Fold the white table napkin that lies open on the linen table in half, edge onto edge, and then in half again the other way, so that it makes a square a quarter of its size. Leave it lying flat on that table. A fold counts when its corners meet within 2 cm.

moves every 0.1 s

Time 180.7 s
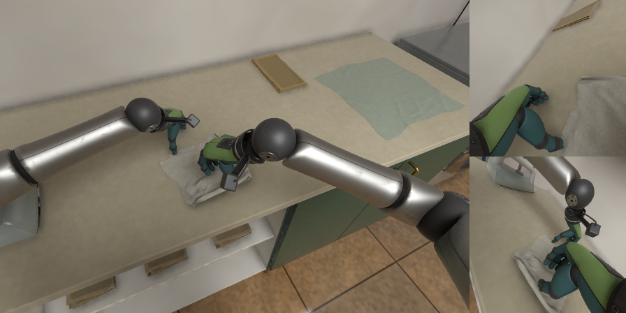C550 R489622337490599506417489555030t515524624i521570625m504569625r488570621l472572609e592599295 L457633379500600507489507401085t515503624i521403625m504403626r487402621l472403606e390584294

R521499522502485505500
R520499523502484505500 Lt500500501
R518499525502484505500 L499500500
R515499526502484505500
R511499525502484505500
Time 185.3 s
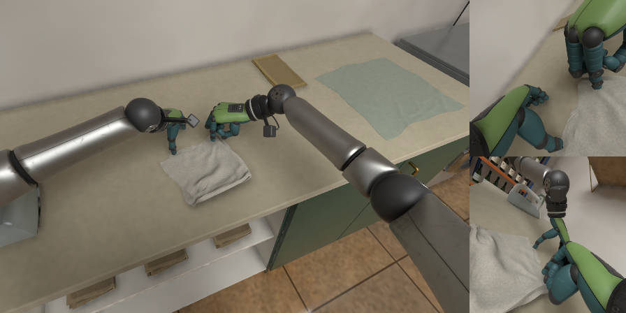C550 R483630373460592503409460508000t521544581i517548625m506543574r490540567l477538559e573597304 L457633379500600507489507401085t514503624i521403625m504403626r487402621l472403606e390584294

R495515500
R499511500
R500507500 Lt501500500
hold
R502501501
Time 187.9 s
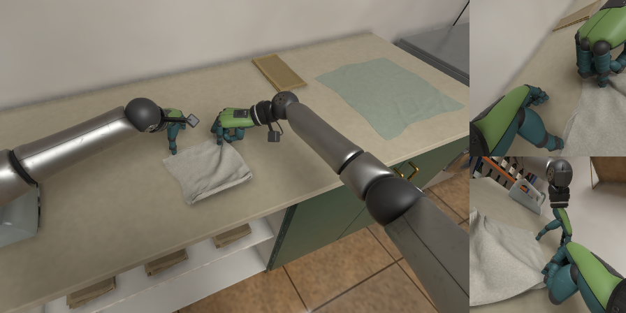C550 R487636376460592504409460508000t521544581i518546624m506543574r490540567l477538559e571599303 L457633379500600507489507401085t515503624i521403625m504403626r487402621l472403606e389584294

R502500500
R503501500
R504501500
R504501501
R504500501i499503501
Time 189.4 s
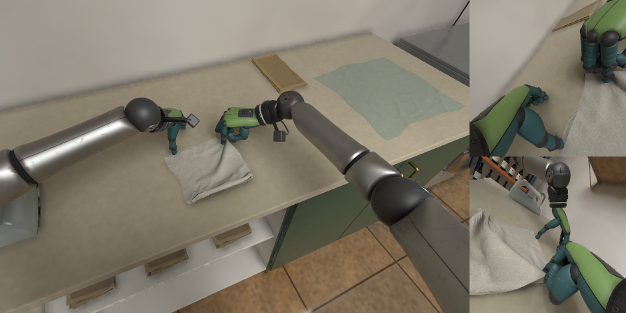C550 R491635376459591504409459508000t521544581i517548625m506543574r490540567l477538559e574598303 L457633379500600507489507401085t515503624i521403625m504403626r487402621l472403606e390584294

R499489500i499503501
R500483500i500502501
R505476499i500499500
R510473498
R522476498
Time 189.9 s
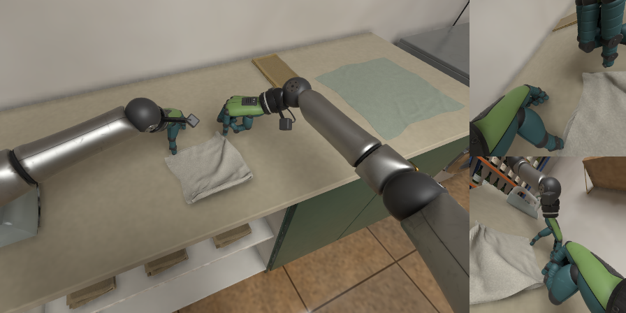C550 R494624375459591504409459508000t521544581i517547624m506543574r490540567l477538559e578595303 L457633379500600507489507401085t515503624i521403625m504403626r487402621l472403606e390584294

R531481499
R522489500
R507497500
hold
R500500500
hold
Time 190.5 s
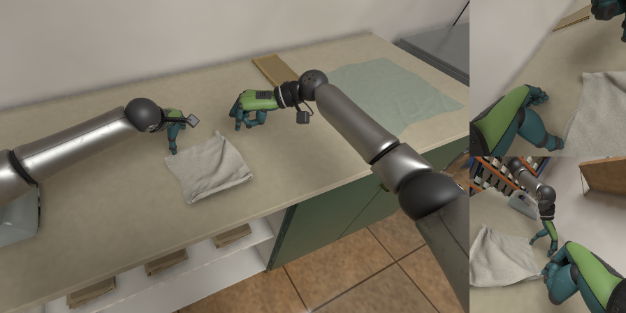C550 R501620375459591504409459508000t521544581i517547624m506543574r490540567l477538559e584594302 L457633379500600507489507401085t515503624i521403625m504403626r487402621l472403606e389584294

L500497501
L499493501
L496490500
L493490497
L490494492
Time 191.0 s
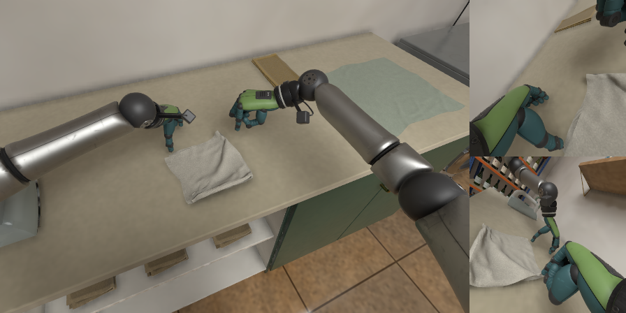C550 R501620375459591504409459508000t521544581i517547624m506543574r490540567l477538559e584594302 L456630379500600507489507401085t515503624i521403625m504403626r487402621l472403606e388582293

L489499488
L491505490
L496508494
L499508497
L500508498
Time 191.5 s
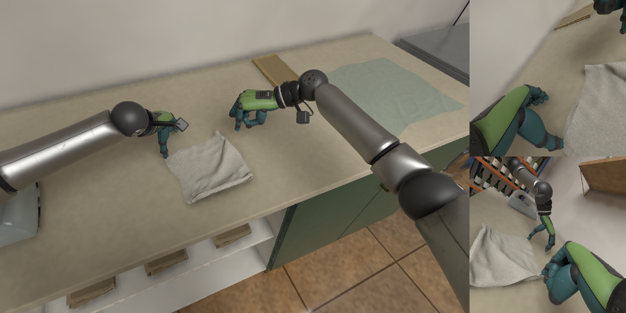C550 R501620375459591504409459508000t521544581i517547624m506543574r490540567l477538559e584594302 L452632374500600507489507401085t515503624i521403625m504403626r487402621l472403606e384583289

L501506498
L502502497e499498500
L502500496
L502500496
L502501496
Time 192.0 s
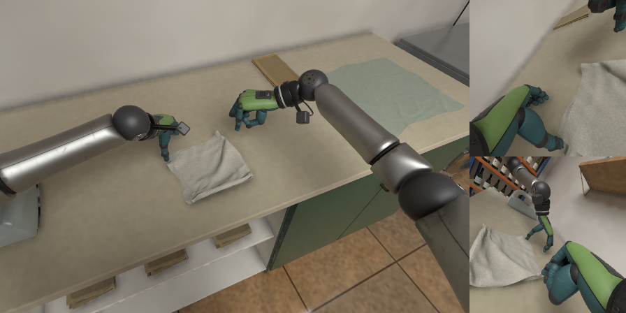C550 R501620375459591504409459508000t521544581i517547624m506543574r490540567l477538559e584594302 L453633373500600507489507401085t515503624i521403625m504403626r487402621l472403606e384583289

L502501497
hold
hold
hold
L499500501
L498500503
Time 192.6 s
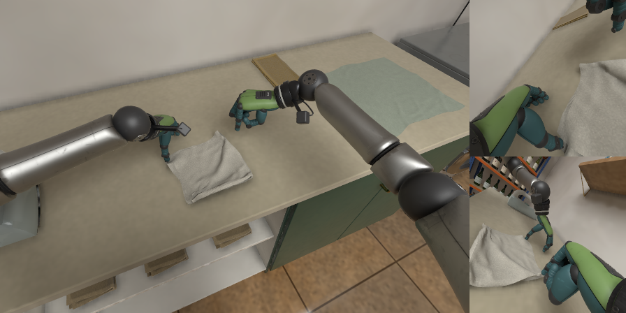C550 R501620375459591504409459508000t521544581i517547624m506543574r490540567l477538559e584594302 L453633372500600507489507401085t515503624i521403625m504403626r487402621l472403606e384583289

L498500505
L498500505
L498500505
L498500505
L499497503
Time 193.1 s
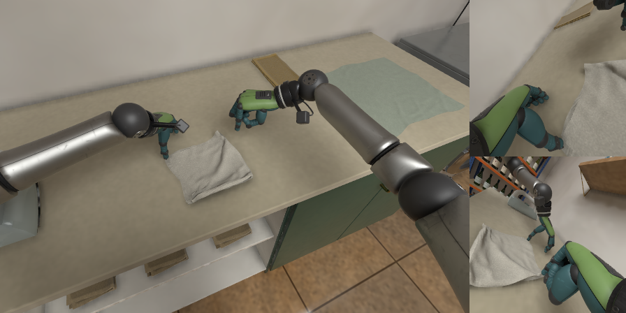C550 R501620375459591504409459508000t521544581i517547624m506543574r490540567l477538559e584594302 L452633375500600507489507401085t515503624i521403625m504403626r487402621l472403606e384583290

L500493502t500501501
L497488501
L493485501t500499500
L490485500t500499500
L489489500t500499499
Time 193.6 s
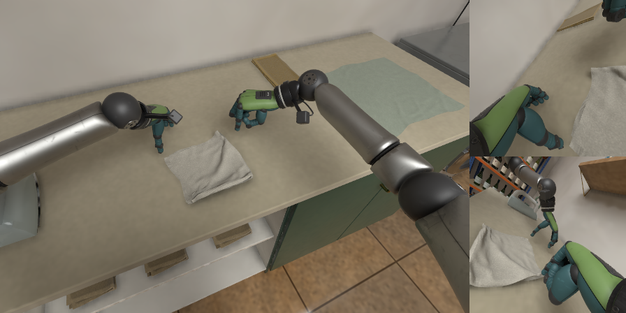C550 R501620375459591504409459508000t521544581i517547624m506543574r490540567l477538559e584594302 L449626375500600507489507401085t515503625i521403625m504403626r487402621l472403606e382580289

L493494500
hold
hold
hold
R490500500 L503501500
R479501500 L508502499
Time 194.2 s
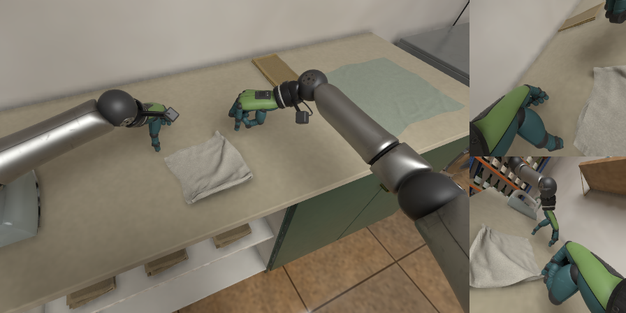C550 R501620375459591504409459509000t521544581i517547624m506543574r490540567l477538559e583594303 L448625375500600507489507401084t515503624i521403625m504403626r487402621l472403606e382579289

R472504500e485498506 L511503498
R470507500 L512504497
R471511499 L513504497
R472516498 L512504497
R481518499 L511503497e504500504
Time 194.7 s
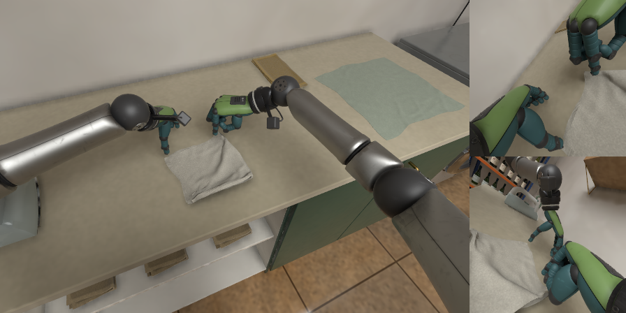C550 R484625375459591503409459508000t521544581i517547624m506543574r490540567l477538559e573595305 L454627374500600507489507401084t515503624i521403625m504403626r487402621l472403606e385581291

R489518499 L508503498
R495516500 L506505499
R499512500 L503510499
R500509500 L501510499
R500507500 L500509500
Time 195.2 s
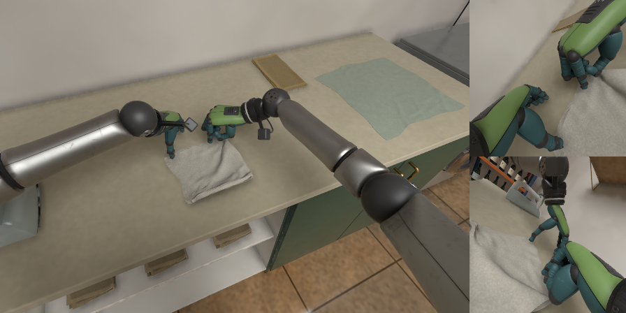C550 R481632375459591504409459508000t521544581i517547624m506543574r490540567l477538559e569598304 L457631373500600507489507401084t515503624i521403625m504403626r487402621l472403606e386583292

R500506500 L500507501
R501505501 L500505500
R502503501
R503501502 L500502500
R507501504
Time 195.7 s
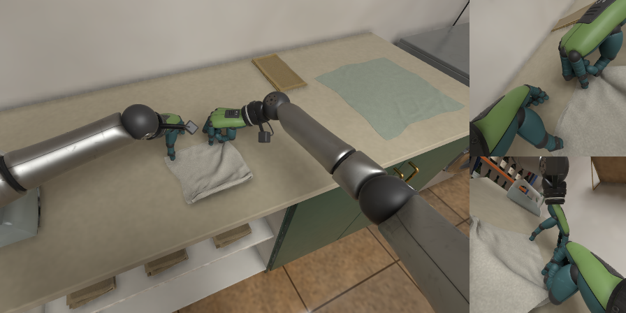C550 R482635375459591504409459508000t521544581i517547624m506543574r490540567l477538559e568599304 L457633373500600507489507401085t515503624i521403625m504403626r487402621l472403606e387584292

R509500506
R511500507 Lt501500501
R511500507
R512500508
R512499508
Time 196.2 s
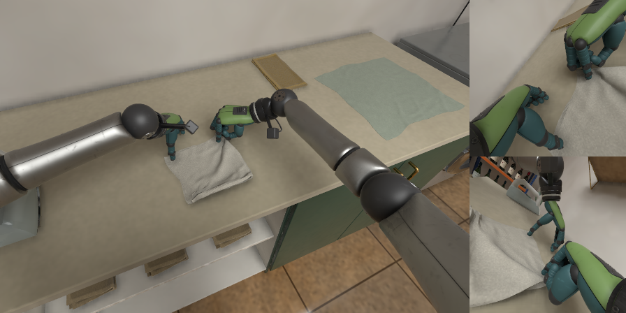C550 R487635379459591504409459508000t521544581i517547624m506543574r490540567l477538559e569597305 L457633373500600507489507401085t515503625i521403625m504403626r487402621l472403606e387584292

R512500508
R511500507
R511500507
R510499506
R509496506 Lt501501499
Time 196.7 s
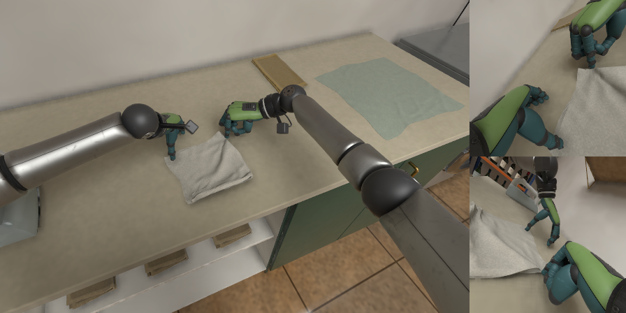C550 R494635382459591503409459508000t521544581i517547624m506543574r490540567l477538559e569595306 L457633373500600507489507401085t515503625i521403625m504403626r487402621l472403606e387584292

R509492504
R509486500e513494500
R509481495
R509477490
R508478488
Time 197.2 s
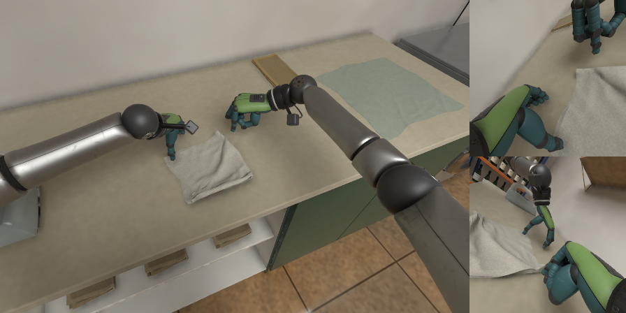C550 R498627382459591504409459508000t521544581i517547624m506543574r490540567l477538559e576593305 L457633373500600507489507401085t515504624i521403625m504403626r487402621l472403606e387584292

R504487492 Lt502500500
R501496497
hold
R500500500
R499500499 Lt501500501
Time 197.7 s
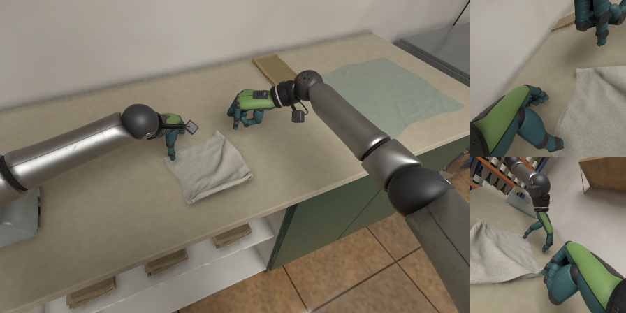C550 R500622379459591504409459508000t521544581i517547624m506543574r490540567l477538559e580593304 L457633373500600507489507401085t515504624i521403625m504403626r487402621l472403606e387584292

R494500492
R488501485
R483501479
R481501476
R480502474e508506493
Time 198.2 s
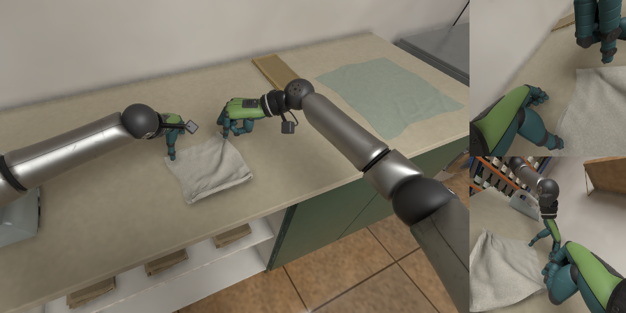C550 R492623369459591504409459508000t521544581i517547624m506543574r490540567l477538559e582597301 L457633373500600507489507401085t515503625i521403625m504403626r487402621l472403606e387584292

R480503474
R481508475
R483513478
R487514483
R490514487
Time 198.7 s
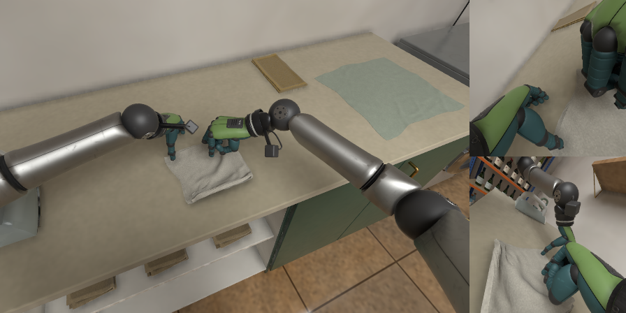C550 R483628357459591504409459508000t521544581i517547624m506543574r490540567l477538559e584601298 L457633373500600507489507401085t515503625i521403625m504403626r487402621l472403606e387584292

R494513494 Lt502500499
R498514498
R501511500
R502508500
R503506500
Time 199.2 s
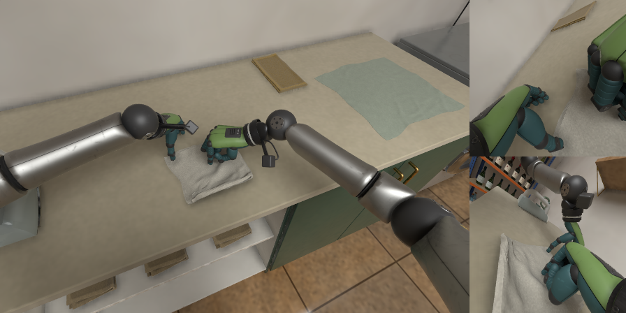C550 R482634356459591504409459508000t521544581i517547624m506543574r490540567l477538559e583604296 L457633373500600507489507401085t515503624i521403625m504403626r487402621l472403606e387584292

R504504499
R508502498
R511500498500500499500 Lt501500501
R513500498
R515500497
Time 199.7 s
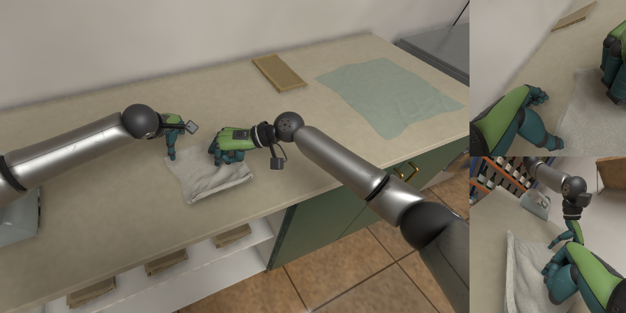C550 R487635355460591504409460509000t521544581i517547624m506543574r490540567l477538559e587605294 L457633373500600507489507401085t515503624i521403625m504403626r487402621l472403606e387584292

R515500496
R516500496
R516500497
R516500497e513497494
R515500497e513497494
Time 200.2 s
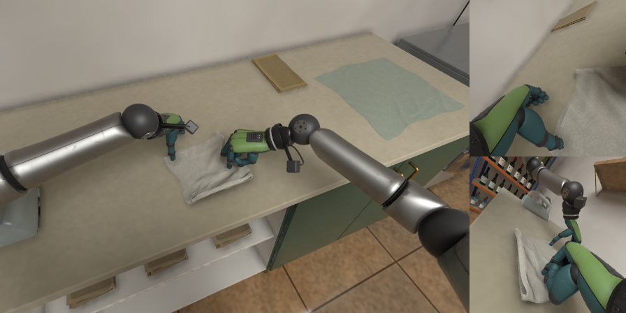C550 R496635353460592504409460508000t521544581i517547624m506543574r490540567l477538559e593604290 L457633373500600507489507401085t515503625i521403625m504403626r487402621l472403606e387584292

R515500497e512498494
R515500497
R515500497
R513500497
R511500497
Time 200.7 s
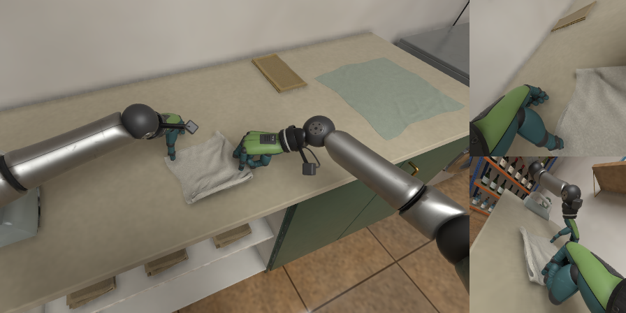C550 R504635351460591504409460509000t521544581i517547624m506543574r490540567l477538559e599604286 L457633373500600507489507401085t515503625i521403625m504403626r487402621l472403606e387584292

R509497498
R508493499
R506486499
R505478500
R510471509
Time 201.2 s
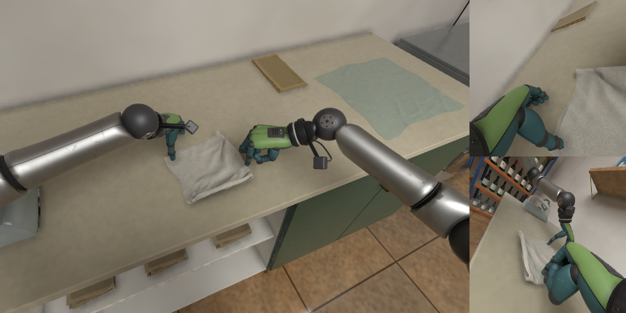C550 R508629351460591504409460509000t521544581i517547624m506543574r490540567l477538559e603601286 L457633373500600507489507401085t515503625i521403625m504403626r487402621l472403606e387584292

R513469516
R509479513
hold
Lt502500499
hold
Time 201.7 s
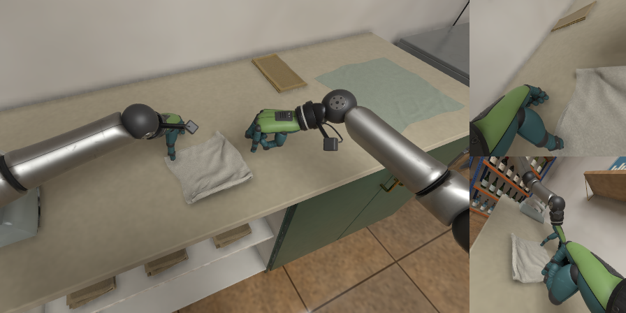C550 R512620355460592504409460509000t521544581i517547624m506543574r490540567l477538559e603597288 L457633373500600507489507401085t515503624i521403625m504403626r487402621l472403606e387584292

hold
hold
L500498500
L500495500t501499501
L499491500
L497488501t499500501
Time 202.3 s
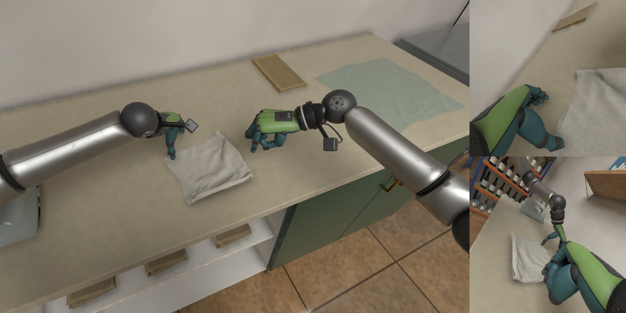C550 R511620355460591504409460509000t521544581i517547624m506543574r490540567l477538559e603597288 L457631373500600507489507401085t516503624i521403625m504403626r487402621l472403606e386583292

L491486503
L484487504t499500500
L479490506
L480494507
L487497505
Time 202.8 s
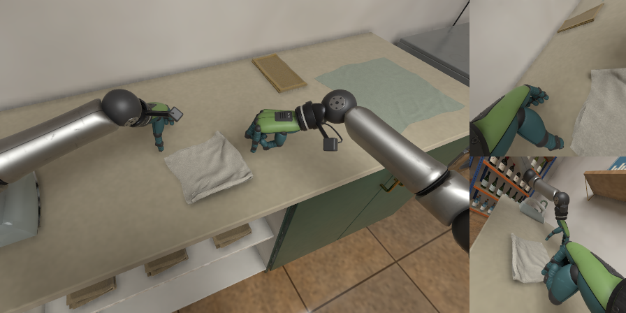C550 R511620355460591504409460509000t521544581i517547624m506543574r490540567l477538559e603597288 L450625375500600507489507401085t516503625i521403625m504403626r487402621l472403606e382579289

hold
hold
R504486500 L498485500t500503500i500497500m500497500r500497500l500497499e497490501
R508471500 L496469500t500509499i500492499m500491500r500492500l500493497
R514461499e513481503 L493458500i500492499m500491500r500491500
